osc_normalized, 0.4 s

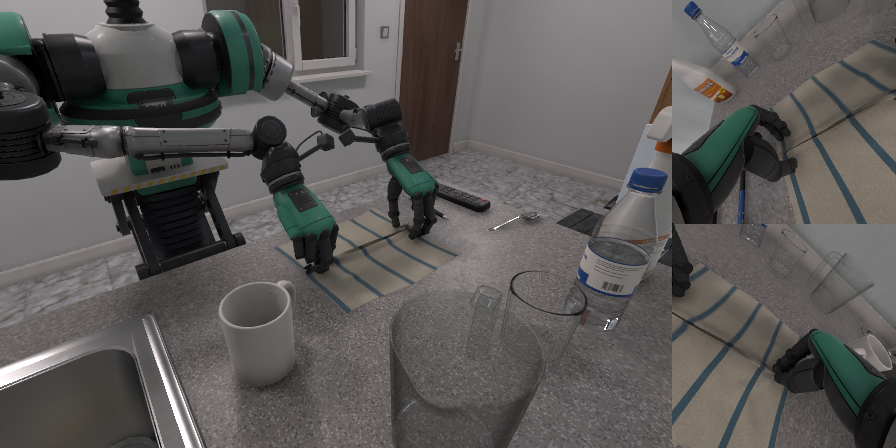R 512 127 926, 0 5 -100, 100 2 0, 0, tips 15 38 125, 24 47 125, 6 50 125, -10 43 56, -22 41 51. L 509 327 926, 1 -5 -100, -100 -4 -1, 36, tips 15 -21 124, 24 -72 125, 6 -72 126, -10 -41 66, -21 -40 60. Camera 944 -139 1282, -72 50 -49, 58 82 -2

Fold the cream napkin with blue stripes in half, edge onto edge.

[-0.004, 0.001, -0.001, 0.000, 0.000, 0.000, 0.29, -0.008, -0.216, 0.027, 0.027, 0.183, 0.025, 0.009, 0.187, 0.022, 0.001, -0.016, 0.054, 0.003, -0.018, 0.036, 0.003, 0.001, -0.024, 0.000, 0.000, 0.000, -0.45, 0.000, 0.117, -0.002, -0.005, -0.105, 0.001, 0.000, -0.127, -0.007, 0.000, 0.000, 0.000, 0.000, 0.000, 0.000]
